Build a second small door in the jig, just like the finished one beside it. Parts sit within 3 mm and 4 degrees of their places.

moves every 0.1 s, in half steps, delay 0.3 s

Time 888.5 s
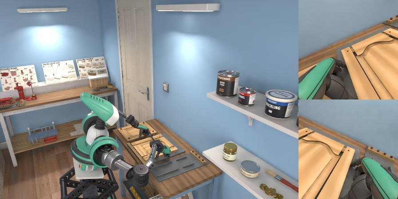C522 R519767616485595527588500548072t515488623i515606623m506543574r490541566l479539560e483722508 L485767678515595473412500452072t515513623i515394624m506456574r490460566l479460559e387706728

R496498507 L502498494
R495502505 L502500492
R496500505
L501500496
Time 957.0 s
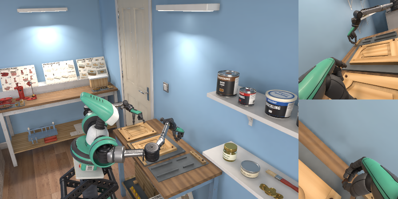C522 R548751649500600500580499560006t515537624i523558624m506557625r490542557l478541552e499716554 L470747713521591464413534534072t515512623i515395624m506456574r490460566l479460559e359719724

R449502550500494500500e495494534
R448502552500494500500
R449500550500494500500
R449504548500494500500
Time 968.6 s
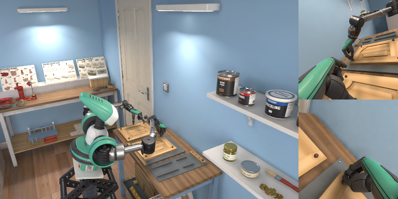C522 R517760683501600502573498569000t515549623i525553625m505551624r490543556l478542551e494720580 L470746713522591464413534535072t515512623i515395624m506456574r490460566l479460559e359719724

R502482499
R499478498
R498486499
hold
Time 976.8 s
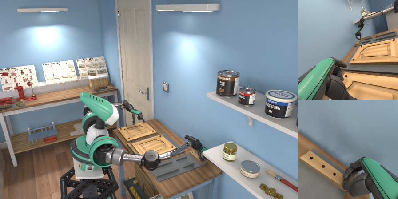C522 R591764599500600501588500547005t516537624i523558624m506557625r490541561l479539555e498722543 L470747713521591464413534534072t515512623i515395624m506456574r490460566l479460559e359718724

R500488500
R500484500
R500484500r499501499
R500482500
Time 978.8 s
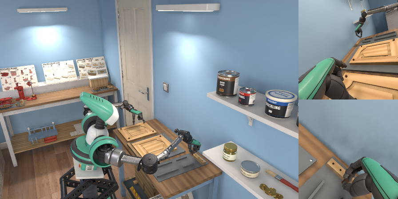C522 R572753607501600500582499557005t516537624i523557624m506557625r490543556l478541551e496721532 L470747713521591464413534534072t515512623i515395624m506456574r490460566l479460559e359718724

R428496527501486502500
R427498529501486502500
R427498529499486502500
R427500529499486502500e499496496
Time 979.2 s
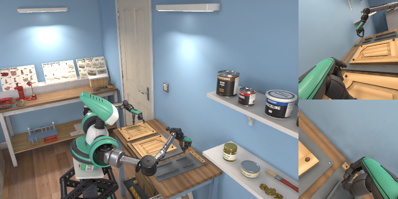C522 R557750614501600500576499565005t516537624i523557624m507557625r490543556l478541551e494720527 L470747713521591464413534534072t515512623i515395624m506456574r490460566l479460559e359718724

R427502529500486500500
R427502529500484500500
R429500530499484502500
R429500530499486502500t498507498i500499500m499494498l500501500
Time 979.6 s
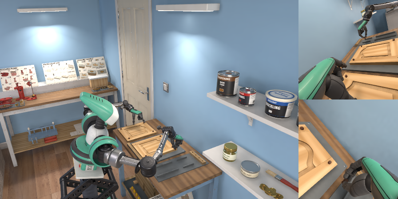C522 R541750621500600501569499572005t516537624i523557624m507557625r490543556l478541551e493721525 L470747713521591464413534534072t515512623i515395624m506456574r490460566l479460559e359718724

R429500530500486500500t498505498m499495498
R428500527500486500500l501500500
R428500527500486500500
R429500530499486502500e505496518
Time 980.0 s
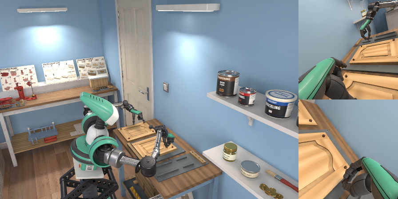C522 R526751627500600500561500579005t516537624i523557624m507557625r490543556l478542551e494721526 L470747713521591464413534534072t515512623i515395624m506456574r490460566l479460559e359719724

R429502532499486502500
R427500531500486500500
R427502529500484500500
R430500528502484501500
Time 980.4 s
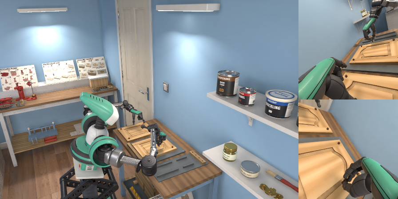C522 R511751634501600500552500585006t515536624i523557625m506557626r490543556l478542551e495721530 L470747713521591464413534534072t515512623i515395624m506456574r490460566l479460559e359718724

R428502527501486502500
R428502527499488502500
R430502526500488500500e508494540
R437506526500490500500
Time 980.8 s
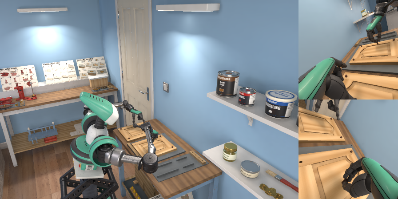C522 R495751641501600501542499591006t515536624i523557625m506557626r490543556l478542551e497722536 L470747713521591464413534534072t515512623i515395624m506456574r490460566l479460559e359718724

R443508524500492500500
R448508521
R451510517500496500500
R458510515500496500500
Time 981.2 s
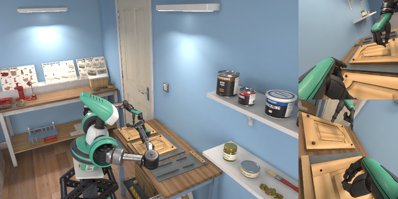C522 R481752647500600500534500594006t515536624i523557625m506557626r490543556l478542551e498721544 L470747713521591464412534534072t515512623i515395624m506456574r490460566l479460559e359719724

R465508513500496500500
R472504511
R476504510500498500500
R481502507
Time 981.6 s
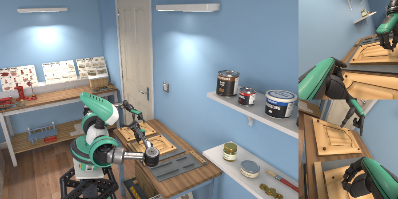C522 R470754651500600500531500595006t515536624i523557625m506557626r490543556l478542551e499722552 L470747713521591464413534534072t515512623i515395624m506456574r490460566l479460559e359718724

R488502505500498500500
hold
hold
hold
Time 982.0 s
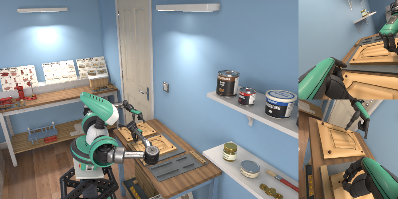C522 R465755654500600500530500595006t515536624i523557625m506557626r490543556l478542551e499723556 L470747713521591464413534534072t515512623i515395624m506456574r490460566l479460559e359718724

R498502499504500501500
R498504499506500500500
R499506498507500498500
R499506498509500498500
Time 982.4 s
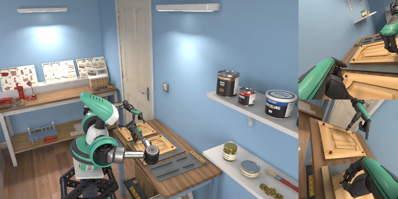C522 R465755654500600501529499596006t515536624i523557625m506557626r490543556l478542551e499723557 L470747713521591464413534534072t515512623i515395624m506456574r490460566l479460559e359718724

R501506498509500498500
R501506498
hold
R500500500502500501500
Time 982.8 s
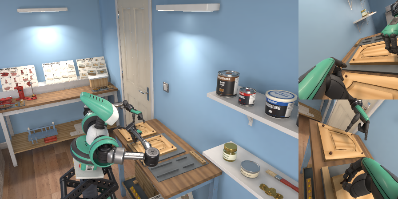C522 R464757654501600506529493596006t515536624i523557625m506557626r490543556l478542551e499725554 L470747713521591464413534534072t515512623i515395624m506456574r490460566l479460559e359718724

hold
R500500500
hold
hold
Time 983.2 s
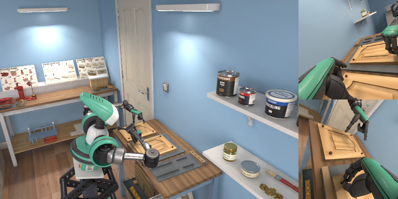C522 R464757654502600508529492595006t515536624i523557625m506557626r490543556l478542551e498726553 L470747713521591464413534534072t515512623i515395624m506456574r490460566l479460559e359718724

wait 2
R500500500
R500504500t500505499m500494497r500500501l500500501
R500506500
R500506500
R500504500
R500504500
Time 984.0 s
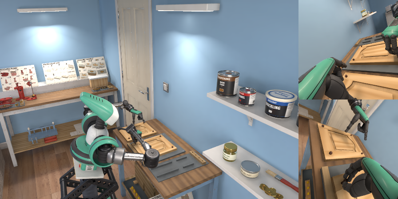C522 R465758654502600508529491595006t516536624i523557625m506556625r490543557l478542551e498726553 L470747713521591464413534534072t515512623i515395624m506456574r490460566l479460559e359718724

R500506500
R500508500
R500498500t499508498i500498499r500500499
Rt499508497l500500499
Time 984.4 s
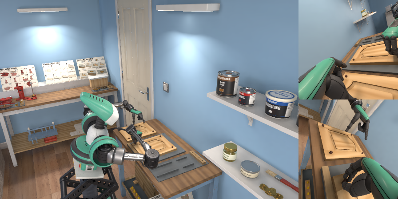C522 R465759654502600509529491595005t516536624i523557625m506556625r490543557l478542552e498727553 L470747713521591464413534534072t515512623i515395624m506456574r490460566l479460559e359718724

hold
hold
Rt498508498
hold
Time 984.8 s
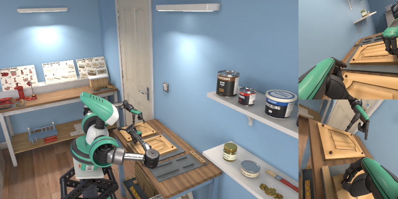C522 R465759654502600508529491595005t516536624i523557624m506555625r490543557l478542551e498727553 L470747713521591464413534534072t515512623i515395624m506456574r490460566l479460559e359718724

Rt498506499i499499500m500497499
Rt499506498
R501498498
hold
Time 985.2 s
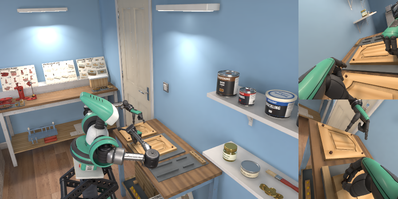C522 R465759654502600508529491595005t516536625i523557624m506555625r490543556l478542551e498727553 L470747713521591464413534534072t515512623i515395624m506456574r490460566l479460559e359718724

R501498496
hold
hold
hold
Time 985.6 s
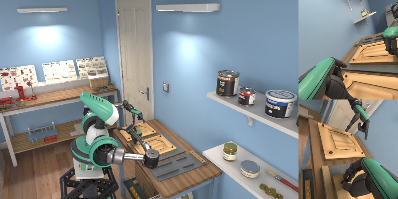C522 R465759654502600508529491595006t516536624i523558625m506556625r490543556l478542551e498727553 L470747713521591464413534534072t515512623i515395624m506456574r490460566l479460559e359718724

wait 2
R500502500
hold
R498504499
R498506499
R498508499
R500506500
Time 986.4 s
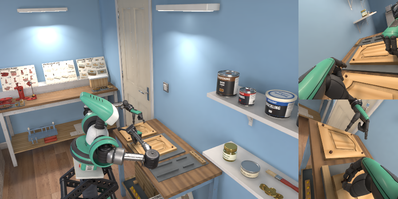C522 R465759654502600508529491595006t516536624i523558625m506556625r490543556l478542551e498727552 L470747713521591464413534534072t515512623i515395624m506456574r490460566l479460559e359718724

R501508498
R501508498
R500498500t499508498i500497499m500495498
hold
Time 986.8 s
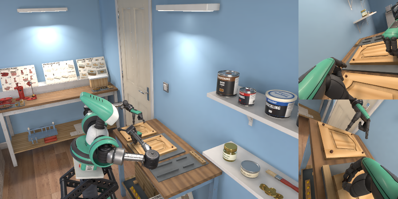C522 R465760654502600509529491595006t516536624i523558625m506556625r490543556l478542551e498728552 L470747713521591464413534534072t515512623i515395624m506456574r490460566l479460559e359718724

hold
hold
hold
hold
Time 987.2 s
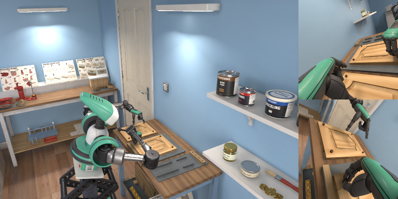C522 R465760654502600508529492595005t516536624i523558625m507556625r490543556l478542551e498728552 L470747713521591464413534534072t515512623i515395624m506456574r490460566l479460559e359718724

Rt498506498m499496498
R500502500t498507498
R500506500
R500508500t499507498
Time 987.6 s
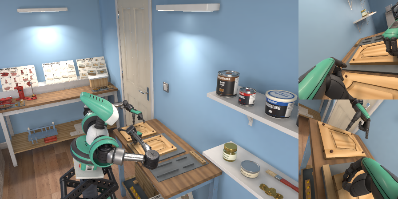C522 R465760654502600508529491595005t516536624i523557625m507556625r490543556l478542551e498728552 L470747713521591464413534534072t515512623i515395624m506456574r490460566l479460559e359718724

R500508500t500508497m500495498
Rt500510497i499496499
Rt500511496i499496498m500494497
R500504500
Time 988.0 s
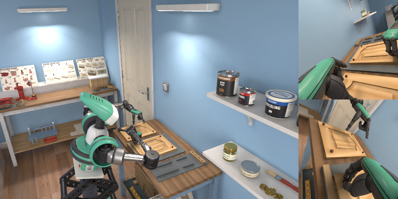C522 R465761654502600509529491595005t515536624i523557624m506556625r490543556l478542551e498728552 L470747713521591464413534534072t515512623i515395624m506456574r490460566l479460559e359718724

Rm500494498
R500504500t500510497
R500506500
hold
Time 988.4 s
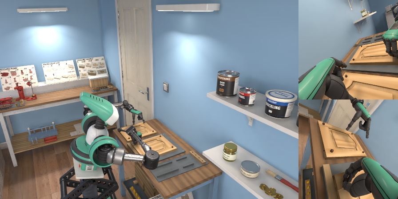C522 R465762654502600509529491595004t515537624i523557624m506555624r490543556l478542551e498728552 L470747713521591464413534534072t515512623i515395624m506456574r490460566l479460559e359718724

hold
hold
R500502500t500506498i500497499m500497498
R500498500t500501500i500499500m500499500
R498494499t500499500i500501500m500501500
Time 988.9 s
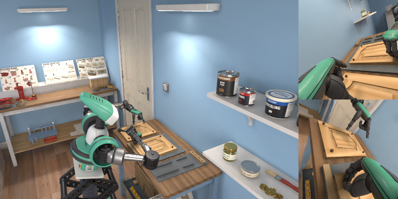C522 R465762654502600509529491595005t515537624i523557624m507555625r490543556l478542551e498729552 L470747713521591464413534534072t515512623i515395624m506456574r490460566l479460559e359718724

R498490499498500499500t500499500i500502500m500501500
R499484502496500501500t500498500i500502500m500502500
R501480502491500502500t500498500i500502500m500502500
R501484504489500501500t500498500m500503500r500500501l500500501
R500490506491500502500t500498500m500504500r500499502l501498503
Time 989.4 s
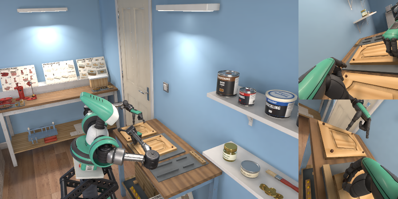C522 R465761654502600508529492595008t515535625i523559624m507557625r490543556l478542551e498728553 L470747713521591464413534534072t515512623i515395624m506456574r490460566l479460559e359719724

R501494504i500501501r500498506l501498505
Rr500499504l501499503
Ri500501501l500500502
Rr500500502l500500502
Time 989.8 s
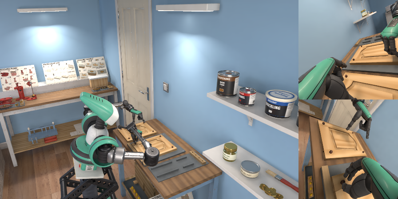C522 R465758655501600501529498596013t515533624i523560624m507560625r490542557l478541552e498725556 L470747713521591464413534534072t515512623i515395624m506456574r490460566l479460559e359718724

Rt500503500i500498500m500497500r500499505l501499504
R498500499498500499500t500505500i500495500m500495500l501499504
Rt500505500i500495500
R500500500500500500500t500505500i500495500m500495500
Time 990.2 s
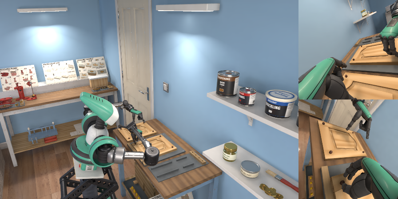C522 R465757655500600501529499596015t515532624i523562625m507562625r490541562l478540556e498725557 L470747713521591464413534534072t515512623i515395624m506456574r490460566l479460559e359718724

Rt500505500i500495500m500495500
Rt500505500i500494500m500495500
Rt500505500m500495500
Rt500506498i499496499m499497499r500500499l500500499
